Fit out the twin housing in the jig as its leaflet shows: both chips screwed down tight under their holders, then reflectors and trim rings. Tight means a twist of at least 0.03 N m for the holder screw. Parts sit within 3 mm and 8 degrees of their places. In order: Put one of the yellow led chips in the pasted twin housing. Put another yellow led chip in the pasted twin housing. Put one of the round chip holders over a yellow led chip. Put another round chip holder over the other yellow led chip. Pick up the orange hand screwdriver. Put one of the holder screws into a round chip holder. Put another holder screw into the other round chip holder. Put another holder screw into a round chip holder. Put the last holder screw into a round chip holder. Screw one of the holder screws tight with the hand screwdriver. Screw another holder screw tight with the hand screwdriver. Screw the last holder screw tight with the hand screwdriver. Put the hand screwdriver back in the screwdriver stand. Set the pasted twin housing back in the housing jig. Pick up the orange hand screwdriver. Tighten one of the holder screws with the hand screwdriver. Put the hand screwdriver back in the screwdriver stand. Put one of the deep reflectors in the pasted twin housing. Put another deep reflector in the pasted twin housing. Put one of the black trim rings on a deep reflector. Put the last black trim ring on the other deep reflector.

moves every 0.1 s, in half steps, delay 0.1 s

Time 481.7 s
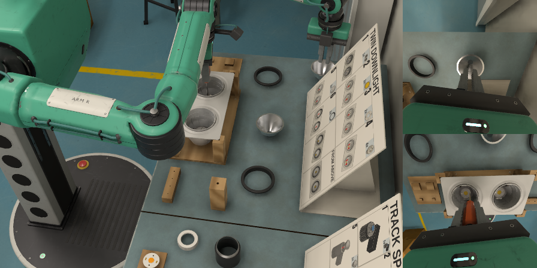C548 R491737515503600500495501400025e469690425 L577753545500600500594500465009e496698590

R498502499500518500500
R498502499500518500500
R499502497502516501500
R499502497502516501500
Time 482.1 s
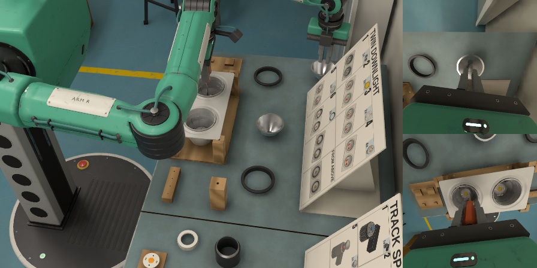C548 R492737515502600500483500401025e469690425 L577753545500600500594500465009e496698590

R498502499500518500500
R498502499500518500500
R498502499500516500500
R496502499501516498500
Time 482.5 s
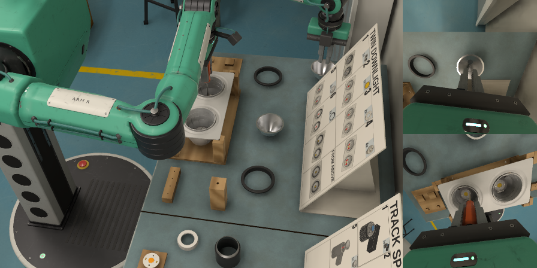C548 R492737515502600500471500404025e469690425 L577753545500600500594500465009e496698590

R496502499501518498500
R498502499500518500500
R498502499500518500500
R498502499500516500500
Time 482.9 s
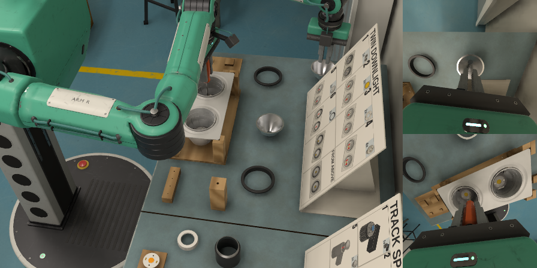C548 R492737515502600500460501408025e469690425 L577753545500600500594500465009e496698590

R498502499500516500500
R498502499500518500500
R498502499500518500500
R499502497502516501500
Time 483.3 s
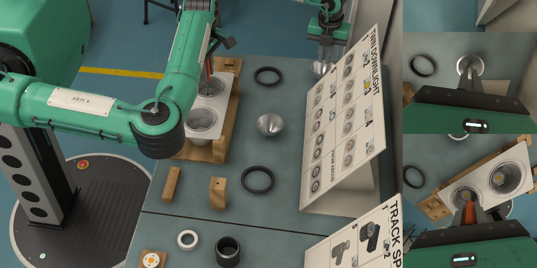C548 R492737515502600499449500414025e469690426 L577753545500600500594500465009e496698590

R499502497502516501500
R498502499500518500500
R498502499500518500500
R496502499501516498500
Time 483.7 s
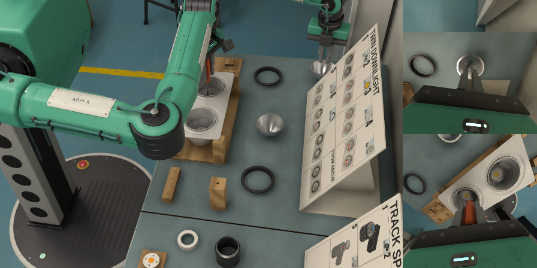C548 R492737515501600500439501421025e469690426 L577753545500600500594500465009e496698590

R496502499501516498500
R498502499500516500500
R498502499500518500500
R498502499500518500500
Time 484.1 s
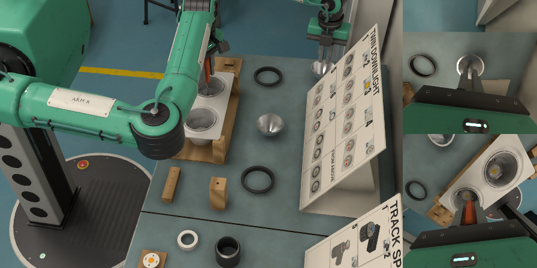C548 R492737515502600499430501429025e469690425 L577753545500600500594500465009e496698590

R498502499500518500500
R498502499500516500500
R498502499500516500500
R498502499500516500500
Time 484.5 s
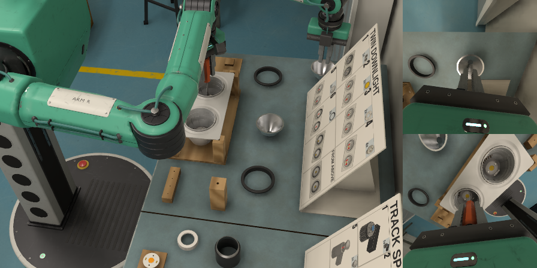C548 R492737515502600499422501438025e469690426 L577753545500600500594500465009e496698590

R498502499500518500500
R498502499500518500500
R499502497502516501500
R497502497503516499500
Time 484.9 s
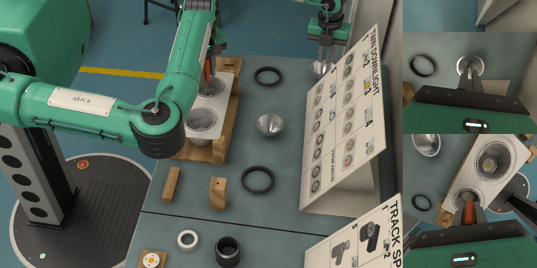C548 R492737515501600499414500448025e469690426 L577753545500600500594500465009e496698590

R496502499501518498500
R498502499500518500500
R498502499500516500500
R498502499500516500500
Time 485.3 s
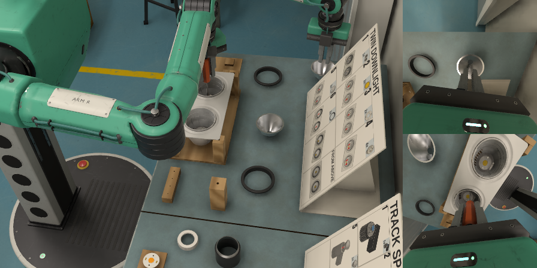C548 R491737515501600499409501459025e469691426 L577753545500600500594500465009e496698590

R498502499500518500500
R498502499500518500500
R498502499500516500500
R498502499500516500500
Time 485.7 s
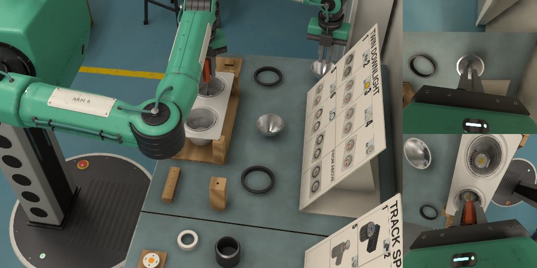C548 R492737515501600499405501470025e469691426 L577753545500600500594500465009e496698590

R498502499500518500500
R498502499500518500500
R498502499500518500500
R498502499500516500500
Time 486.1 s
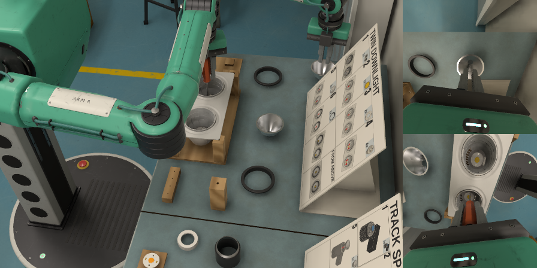C548 R492737515501600498402500482025e469691426 L577753545500600500594500465009e496698590

R497502497503516499500
R497502497503518499500
R498502499500518500500
R498502499500516500500
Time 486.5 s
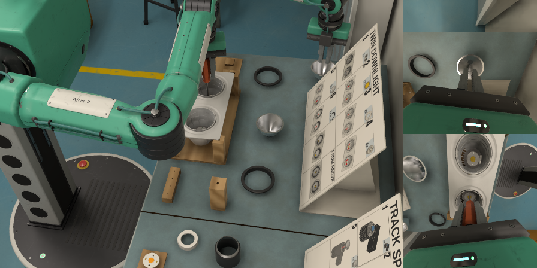C548 R491737515501600499400501494025e469691425 L577753545500600500594500465009e496698590

R498502499500516500500
R498502499500518500500
R498502499500518500500
R498502499500516500500
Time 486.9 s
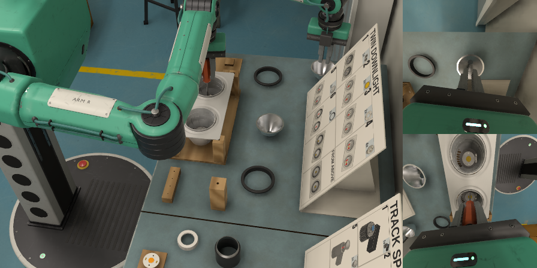C548 R491737515501600499400501506025e469691426 L577753545500600500594500465009e496698590

R498502499500516500500
R498502499500518500500
R498502499500518500500
R498502499500516500500
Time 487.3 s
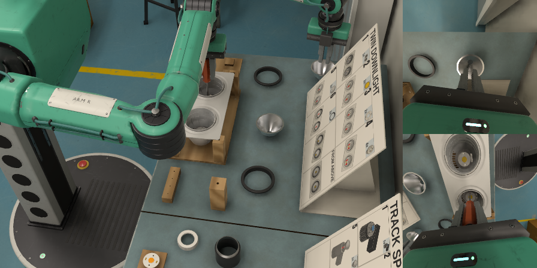C548 R491737515500600498402501519025e469691426 L577753545500600500594500465009e496698590

R499502497502512501500
hold
R498502499500504500500
hold
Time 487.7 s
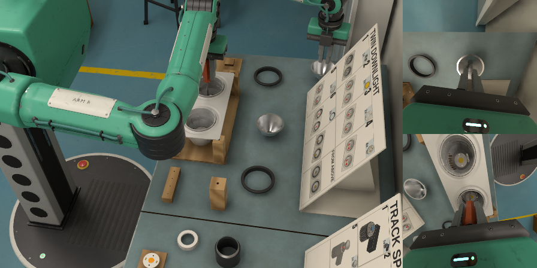C548 R492737515500600499404500527025e469691426 L577753545500600500594500465009e496698590

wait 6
R498504499
hold
hold
R498502499
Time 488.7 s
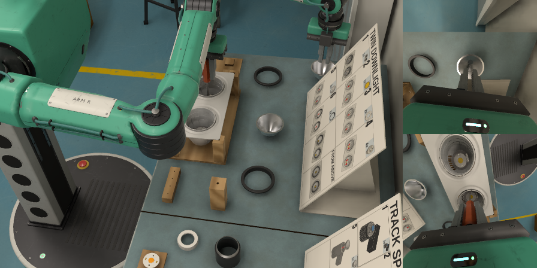C548 R491737515500600498404500528025e469691426 L577753545500600500594500465009e496698590

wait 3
R498504499
hold
hold
R498506499
hold
R496506499501512498500
R496506499501534498500
R499506497502550501500
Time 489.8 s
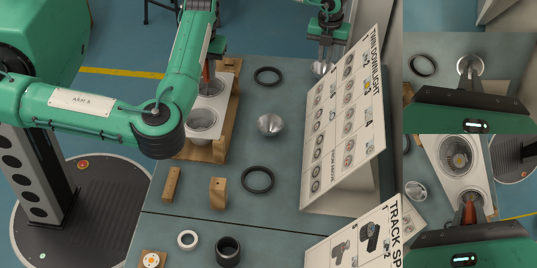C548 R491737515501600499406501534025e469691426 L577753545500600500594500465009e496698590

R498506499502556501500
R498506499500556500500
R498506499500556500500
R499506497502556501500
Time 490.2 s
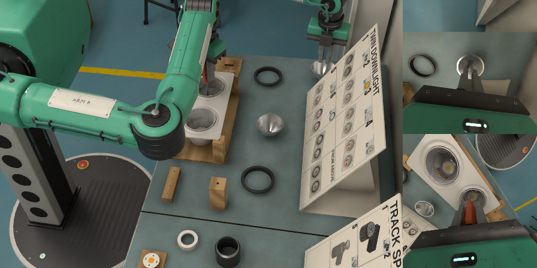C548 R491737515500600499426501568025e469692426 L577753545500600500594500465009e496698590

R499508497502558501500
R498506499500558500500
R498506499500558500500
R498506499500556500500
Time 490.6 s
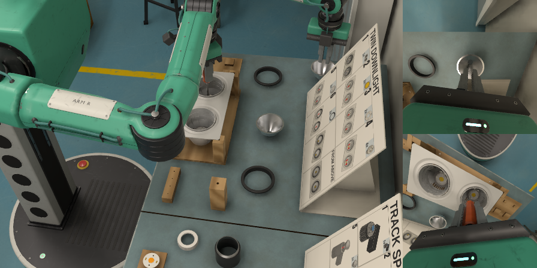C548 R491737515499600500460500592025e469692426 L577753545500600500594500465009e496698590

R498506499500558500500
R498506499500558500500
R499508497502558501500
R499506497502556501500
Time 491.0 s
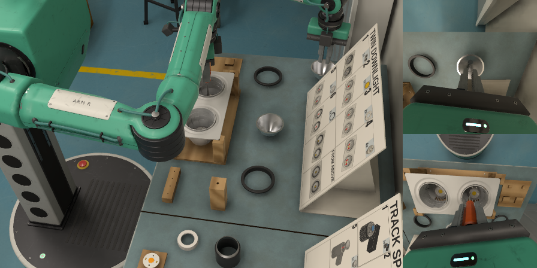C548 R491737515499600500500500600025e469693426 L577753545500600500594500465009e496698590

R498506499500556500500
R498506499500556500500
R498506499500558500500
R498508499500558500500
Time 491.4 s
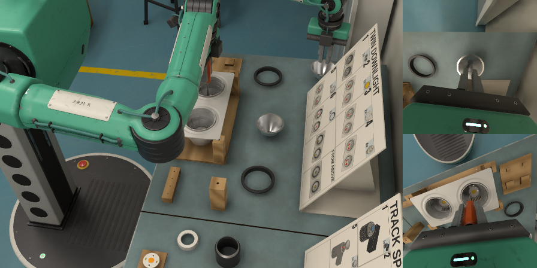C548 R491737515499600501540499592025e469693425 L577753545500600500594500465009e496698590

R498506499500558500500
R498506499500558500500
R499506497502558501500
R498506499500556500500
